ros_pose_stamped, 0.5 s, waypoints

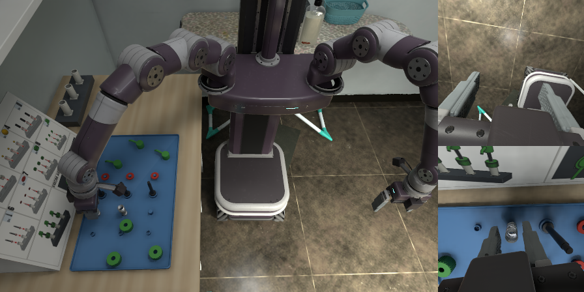R 497 -547 844, 3 -17 -98, -98 -18 0, 36. L 450 371 777, 0 0 -100, 0 -100 0, 94. Base. Camera 839 -182 1633, -59 0 -81, -1 100 1
right_pose: {position: {x: 0.4972, y: -0.5465, z: 0.8443}, orientation: {x: 0.766, y: -0.636, z: 0.067, w: 0.057}}
right_gripper: {position: 0.0358}
left_pose: {position: {x: 0.4505, y: 0.3715, z: 0.7773}, orientation: {x: -1.000, y: 0.000, z: 0.001, w: 0.000}}
left_gripper: {position: 0.0940}
base: {forward: 0.0000, left: 0.0000, turn_left: 0.000}

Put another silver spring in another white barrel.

right_pose: {position: {x: 0.4972, y: -0.5469, z: 0.8430}, orientation: {x: 0.767, y: -0.636, z: 0.066, w: 0.057}}
right_gripper: {position: 0.0075}
left_pose: {position: {x: 0.4507, y: 0.3714, z: 0.7772}, orientation: {x: -1.000, y: 0.000, z: 0.001, w: 0.001}}
base: {forward: -0.0001, left: -0.0002, turn_left: 0.000}
